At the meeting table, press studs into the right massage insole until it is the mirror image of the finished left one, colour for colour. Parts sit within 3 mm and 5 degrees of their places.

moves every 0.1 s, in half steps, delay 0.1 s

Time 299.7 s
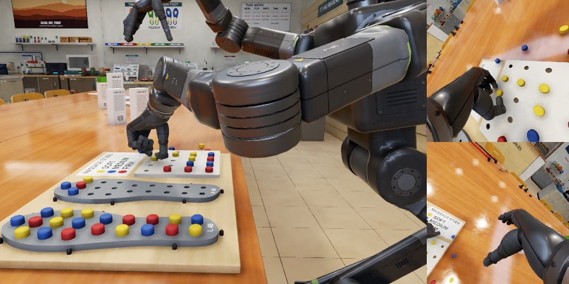C512 R456474476500600500400500508096t515488623i521606624m504606625r487607622l472604602e519466531 L465549429500600499571500430011t517472606i517435608m506457574r490460566l479461559e513507340

hold
hold
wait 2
Lt500495501i500505500
hold
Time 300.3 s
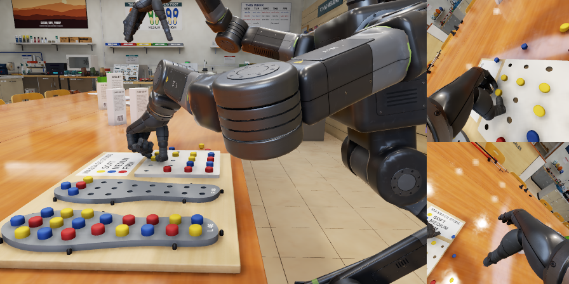C512 R456474476500600500400500508096t515488623i521606624m504606625r487607622l472604602e519466531 L465550429500600499571500430011t517472606i517435608m506457574r490460566l479461559e513508340

Lt500496500i501505500
Lt500498500i501505500
Lt500501499i500502499
L500498502t501498498i501504497m500500497r500500498l500500498
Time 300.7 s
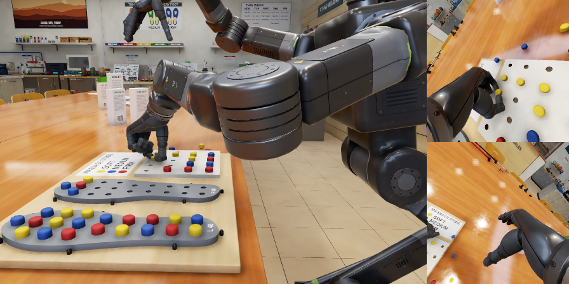C512 R456474476500600500400500508096t515488623i521606624m504606625r487607622l472604602e519466531 L465550429500600500571500430005t517468607i518440609m506457574r490460566l479461559e513508340

Lt501494496i501506496r500500497
Lm500500497r500500497l500500497
Lt500493497i501508497m500500497r500500497
Lm500500497r500500497l501499498
